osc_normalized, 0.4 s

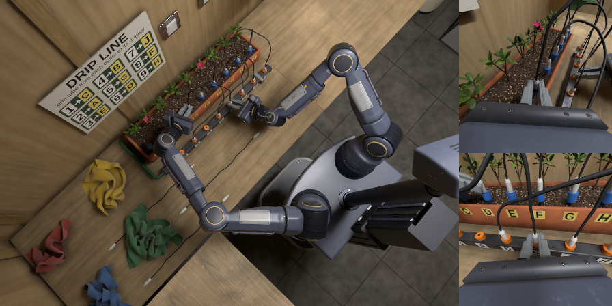R 597 35 64, 85 17 -50, 20 -98 0, 11. L 698 193 125, 36 -79 -50, -91 -41 0, 11. Base. Camera 275 393 1307, 14 -15 -98, -72 -69 0

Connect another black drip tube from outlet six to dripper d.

[-0.002, -0.003, -0.003, 0.010, 0.009, 0.000, 0.53, -0.001, 0.000, 0.002, 0.000, 0.000, 0.000, 0.63, 0.000, 0.000, 0.000]
